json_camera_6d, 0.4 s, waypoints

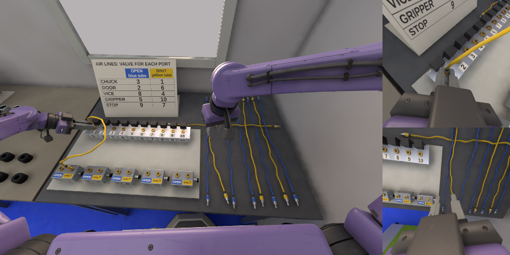R 79 11 485, -2 53 85, 97 -19 14, 25. L -500 -8 700, 60 12 79, 53 68 -51, 11. Base. Camera 1487, 0 -60 -80
{"right": {"position": [0.079, 0.011, 0.485], "rotation": [-0.239, -0.828, 0.507, 0.971, -0.192, 0.145], "gripper": 0.025}, "left": {"position": [-0.500, -0.008, 0.700], "rotation": [0.602, -0.721, -0.342, 0.528, 0.682, -0.506], "gripper": 0.011}, "base": [0.000, 0.000, 0.000]}

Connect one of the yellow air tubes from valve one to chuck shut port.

{"right": {"position": [0.080, 0.009, 0.486], "rotation": [-0.240, -0.828, 0.507, 0.971, -0.193, 0.144], "gripper": 0.025}, "left": {"position": [-0.500, -0.001, 0.712], "rotation": [0.603, -0.721, -0.342, 0.527, 0.682, -0.507], "gripper": 0.000}, "base": [0.000, 0.000, -0.001]}
